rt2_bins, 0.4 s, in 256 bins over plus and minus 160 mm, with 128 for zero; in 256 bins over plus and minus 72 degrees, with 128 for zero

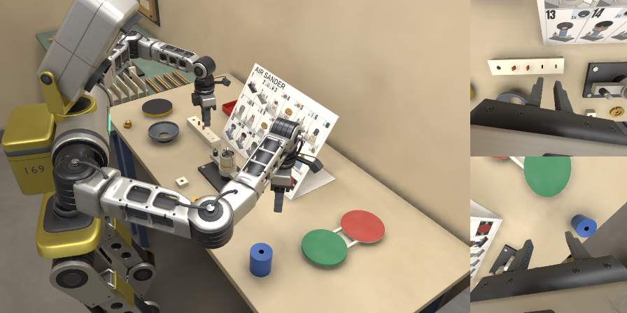R 516 -182 162, 0 0 -100, -35 -94 0, 64. L 406 314 101, 0 0 -100, 10 -100 0, 22. Base. Camera 220 -947 934, 18 77 -62, 97 -22 0

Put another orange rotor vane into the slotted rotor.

0 128 128 128 128 128 128 106 123 161 115 127 128 149 204 128 128 128
